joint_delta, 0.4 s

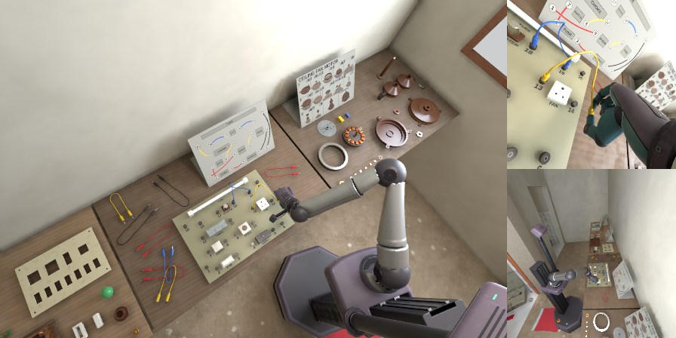R joints 9 60 57 115 65 -61 -73, 474 223 91, 1 -13 -99, 99 11 0, 1, tips 18 34 106, 19 56 109, 7 45 63, -11 43 56, -22 41 51. Torso joints 732. Base. Camera 186 567 1323, 36 -20 -91, -30 -95 9

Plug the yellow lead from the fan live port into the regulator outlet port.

R546539543539415543644499t501515492i502485491m500500500r500500500l500500500
